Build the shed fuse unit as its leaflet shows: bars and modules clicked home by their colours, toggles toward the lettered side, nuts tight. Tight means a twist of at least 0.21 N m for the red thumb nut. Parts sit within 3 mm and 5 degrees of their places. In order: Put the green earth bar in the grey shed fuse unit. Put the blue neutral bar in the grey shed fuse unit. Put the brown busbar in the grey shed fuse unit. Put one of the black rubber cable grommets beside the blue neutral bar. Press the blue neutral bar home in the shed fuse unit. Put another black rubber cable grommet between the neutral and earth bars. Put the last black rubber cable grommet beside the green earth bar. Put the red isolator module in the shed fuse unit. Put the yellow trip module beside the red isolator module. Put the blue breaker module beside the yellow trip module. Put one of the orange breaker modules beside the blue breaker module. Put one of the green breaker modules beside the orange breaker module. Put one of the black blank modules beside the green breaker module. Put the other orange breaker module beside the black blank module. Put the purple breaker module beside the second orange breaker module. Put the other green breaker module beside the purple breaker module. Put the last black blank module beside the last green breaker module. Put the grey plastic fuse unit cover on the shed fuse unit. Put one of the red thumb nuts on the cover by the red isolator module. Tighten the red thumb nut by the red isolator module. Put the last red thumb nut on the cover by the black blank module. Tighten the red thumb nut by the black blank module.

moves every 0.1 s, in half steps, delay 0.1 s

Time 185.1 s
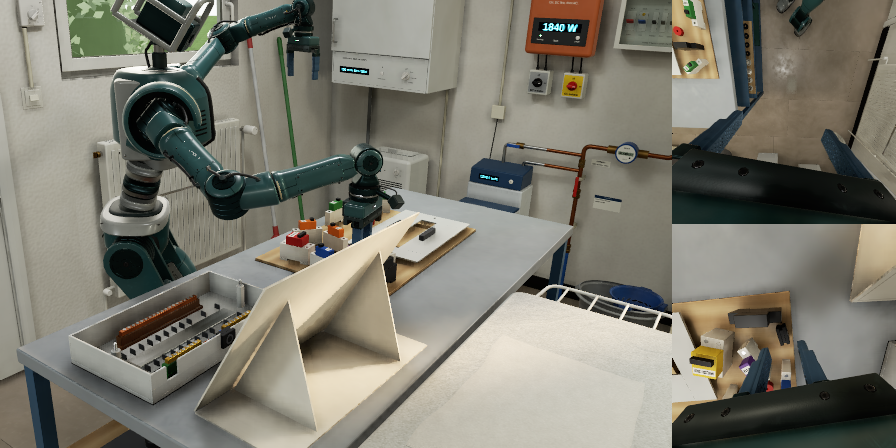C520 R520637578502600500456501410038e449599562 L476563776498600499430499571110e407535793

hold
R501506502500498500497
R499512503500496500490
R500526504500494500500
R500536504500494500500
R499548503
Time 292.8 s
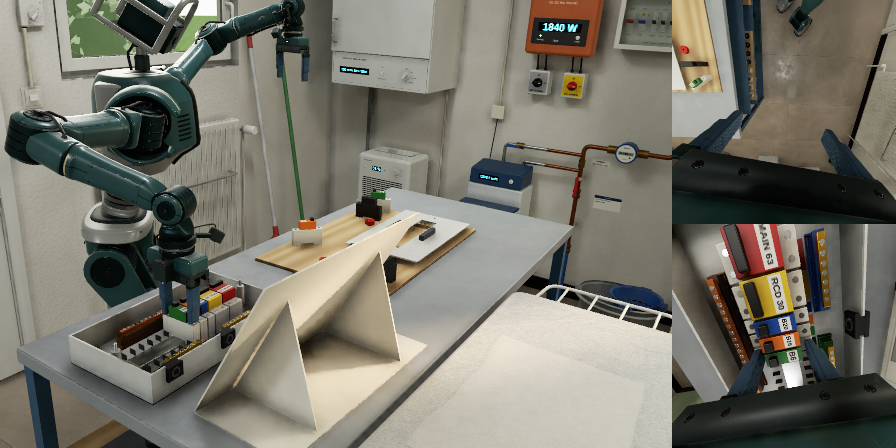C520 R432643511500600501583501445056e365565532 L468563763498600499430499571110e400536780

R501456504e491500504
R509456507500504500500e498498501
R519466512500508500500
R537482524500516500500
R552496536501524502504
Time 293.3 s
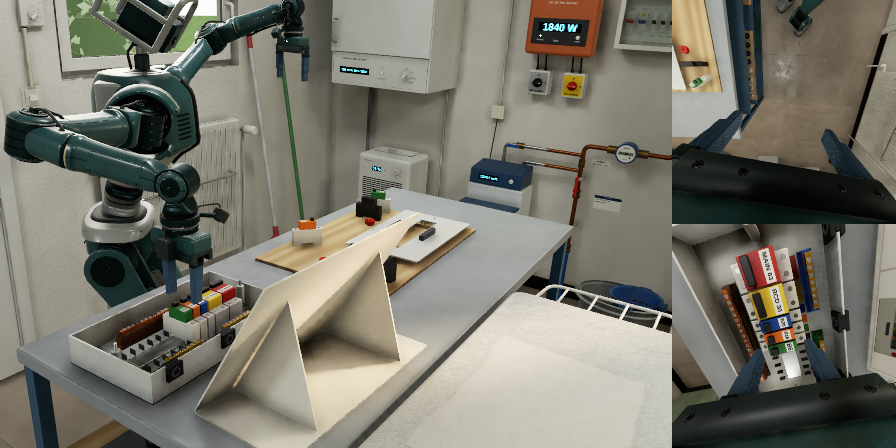C520 R436634514500600501580501440056e366565532 L468563763498600499430499571110e400535780

R569500547501532502500
R577502552500536500500
R581500555499538498500e568516483
R581500555500538500505e572520486
R580500553500538500500
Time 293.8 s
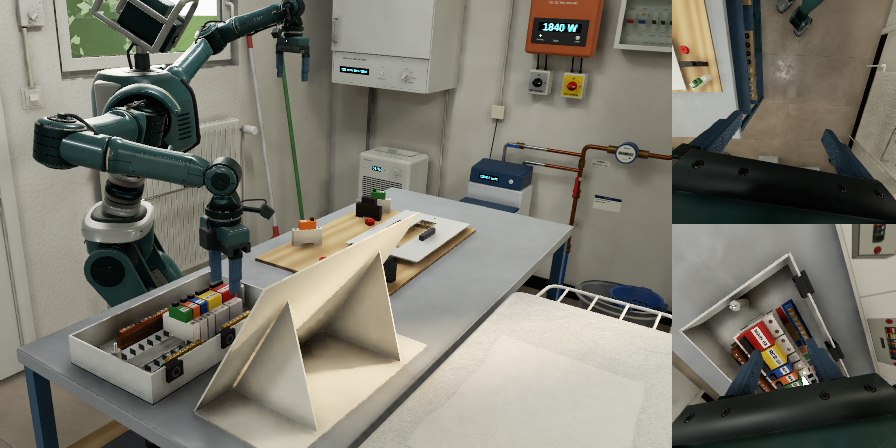C520 R456634528500600501557501418061e383568527 L468563763498600499430499571110e400535780

R579502551500538500500
R580500553499538498500
R581502555499538498500
R580502553500538500503
R580500553500538500500
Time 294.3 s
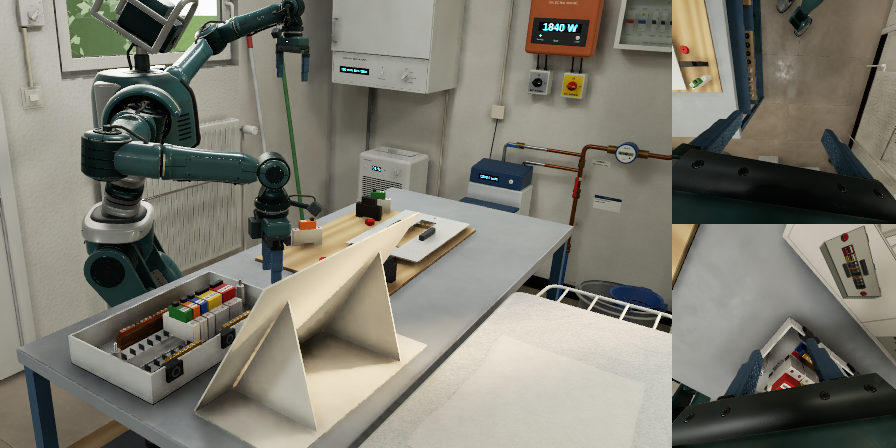C520 R477634542500600501526501404064e405572527 L468563763498600499430499572110e400536780

R581500555499538498496
R581500555499538498497e584512524
R583500554500538500500e584508530
R580502553500538500500e582508535
R578502554500538500500
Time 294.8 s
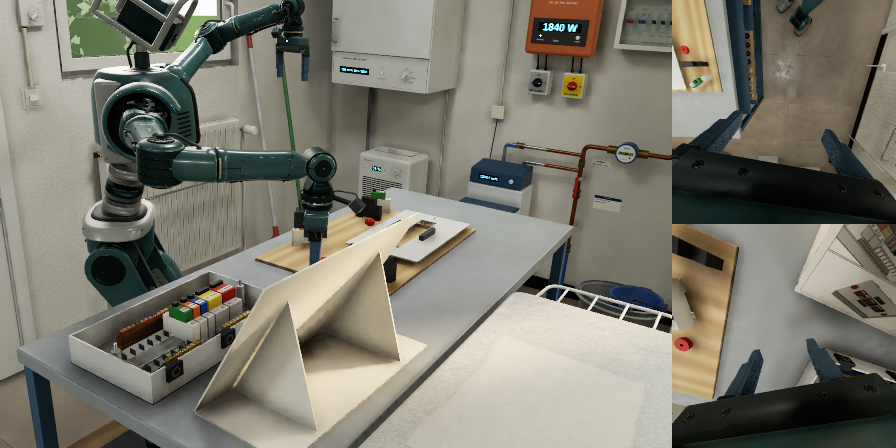C520 R498634557500600501492501400061e427576535 L468563763498600499430499571110e400535780

R580500553499538498500
R580498553499536498504
R578500554499536498500
R579502556500538500500
R578506554499538498500
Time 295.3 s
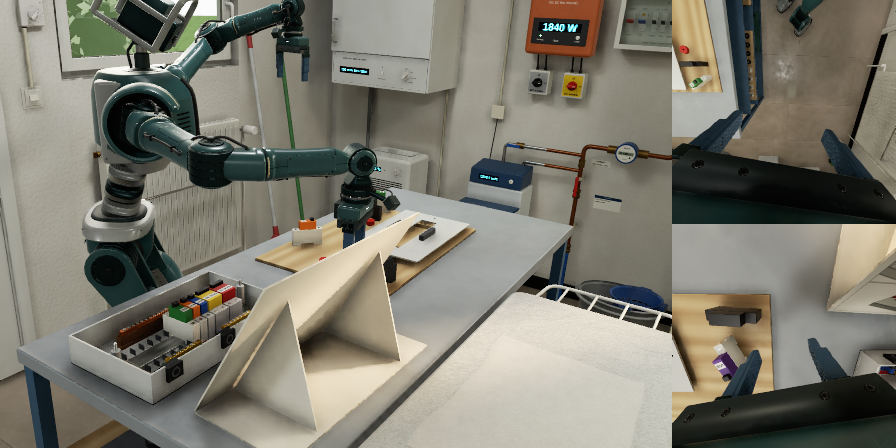C520 R520635571500600501459501409065e448579549 L468563763498600499430499571110e400535780

R572510548499532498500
R560514539499528498500
R542510527499520498503
R526504518499512498500
R513500506
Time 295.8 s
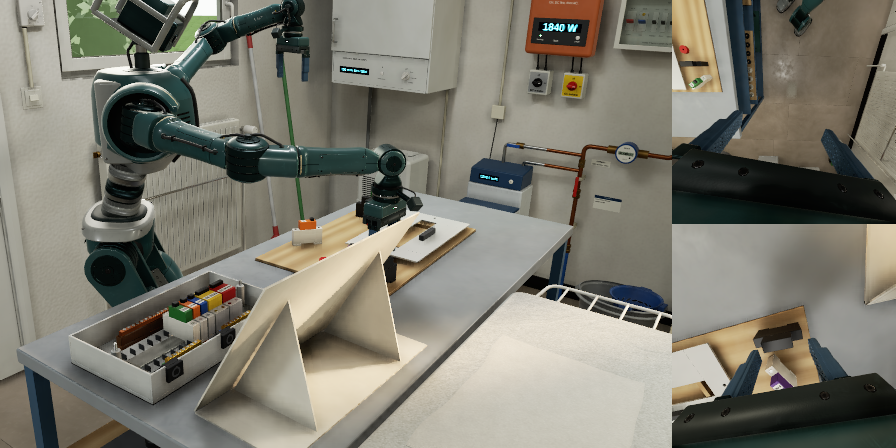C520 R533637580501600500440501420068e460580565 L468563763498600499430499572110e400535780

R504500500500502500496
R500500500500500500500
hold
hold
hold
hold
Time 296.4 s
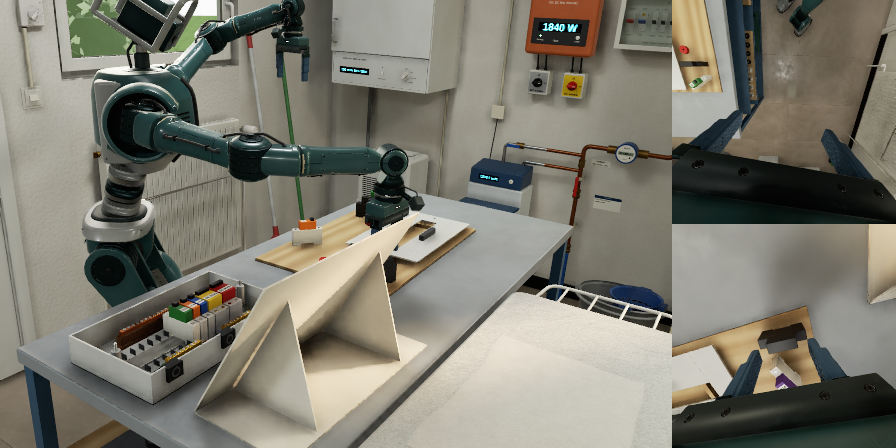C520 R534637580501600500439501421064e460580565 L468563763498600499430499571110e400535780

R501504502500498500497
R502510506500498500496
R502518506500498500500
R503526503
R502530499
R500530500
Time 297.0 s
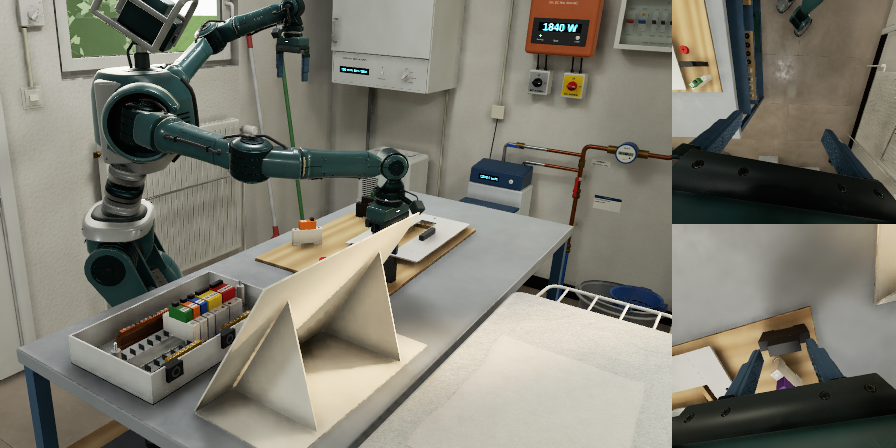C520 R535641581501600500440501420060e460582567 L468563763498600499430499571110e400535780

R500522500
R498514501
hold
R500502500
hold
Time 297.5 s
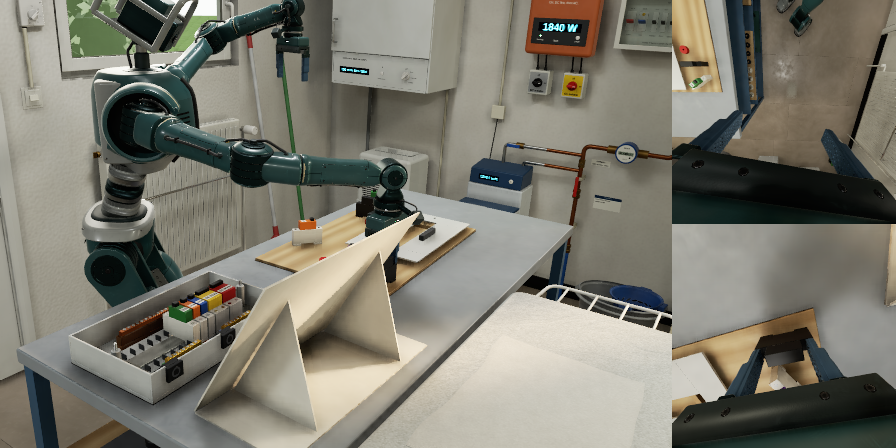C520 R534645581502600500440501420060e460583567 L468563763498600499430499571110e400535780

R500502500500500500472
hold
hold
hold
hold
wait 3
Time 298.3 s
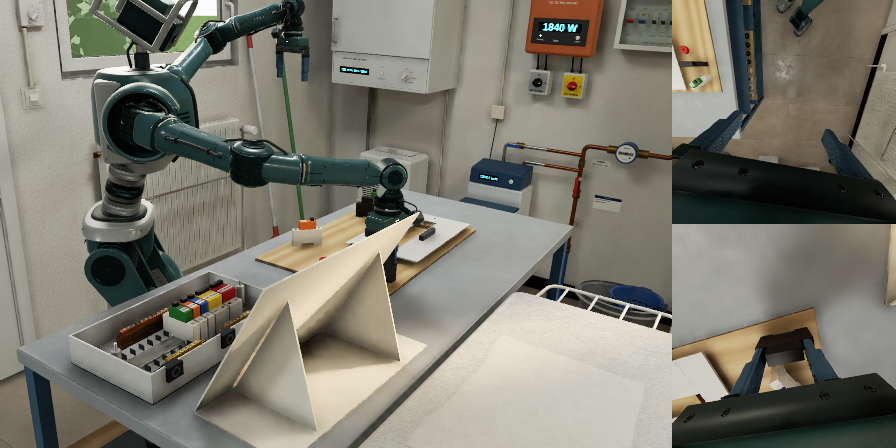C520 R534645581502600500440501420045e460583567 L468563763498600499430499571110e400535780

hold
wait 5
R500492500
R500482500
R502460499
R499444498
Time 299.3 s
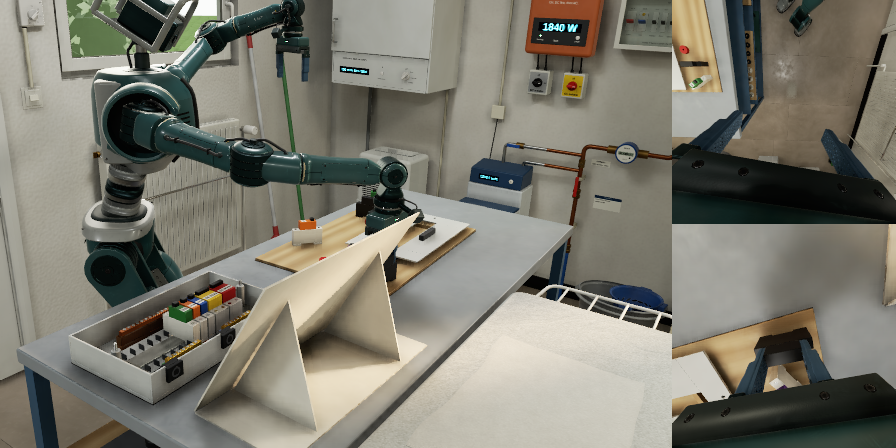C520 R534643581501600500440501420044e460582566 L468563763498600499430499572110e400535780

R499430498500498500500
R496428495
R483438489501492502500
R466456479500486500500
R447476460500476500500
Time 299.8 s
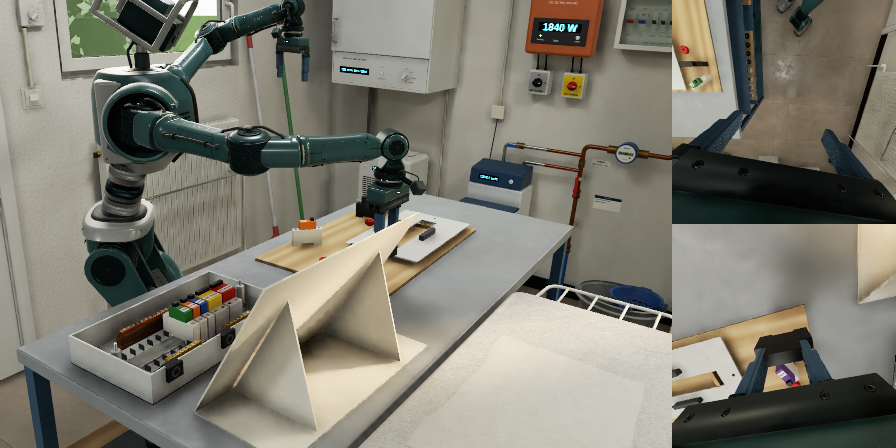C520 R532626579501600500444501417044e457575561 L468563763498600499430499571110e400535780

R432490449500468500500
R420498441501464502500
R415500440501462502500
R413500439501460502500
R410500438501460502500
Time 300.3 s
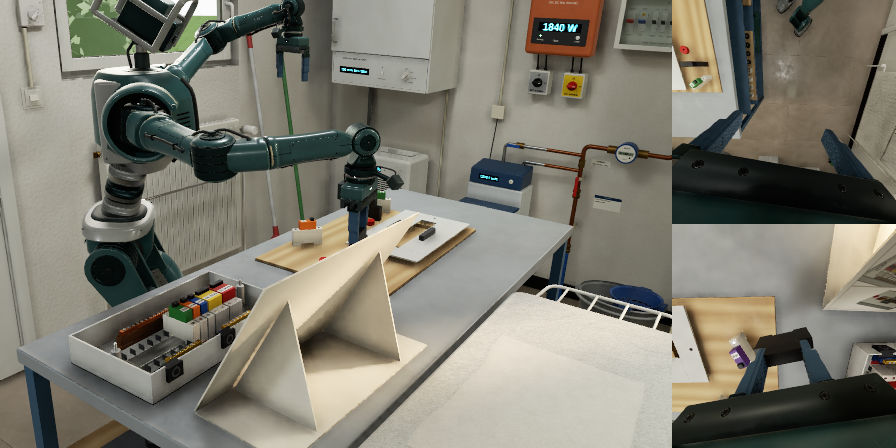C520 R512624566502600500471501404044e438575541 L468563763498600499430499572110e400535780

R413500439501462502500
R413502439501460502500
R413502441500460500500
R413500441500462500500
R415498438501462502500
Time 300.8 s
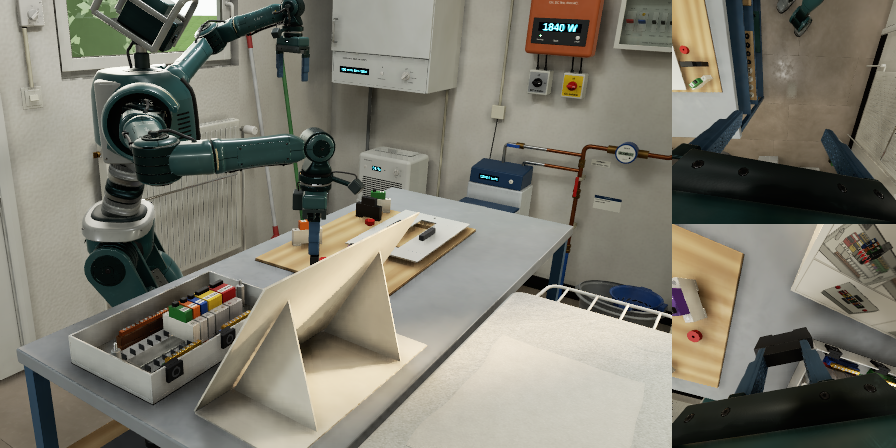C520 R489624549501600501507501400044e414573529 L468563763498600499430499571110e400535780

R415500438501462502500e407492482
R412502437501460502500e405494487
R413500439500460500500e405494493
R413498439500460500500e408492499
R413500439500462500500
